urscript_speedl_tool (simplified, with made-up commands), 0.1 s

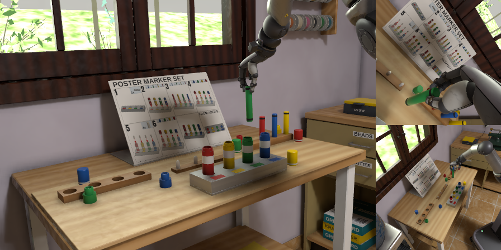R 178 128 1091, 0 100 1, -54 -1 84, 12, tips 12 26 104, 20 50 106, 5 50 105, -8 36 46. Base. Camera 365, -1 21 98, 100 4 0

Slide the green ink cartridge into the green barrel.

speedl(in_tool([0.117, -0.118, -0.014, 0.02, 0.01, -0.10]), a=5)
rq_move(254)
set_thumb([0.000, 0.000, 0.000])
set_index([0.000, 0.000, 0.000])
set_middle([0.000, 0.000, 0.000])
set_ring([0.000, 0.000, 0.000])
set_base([0.000, 0.000, 0.00])
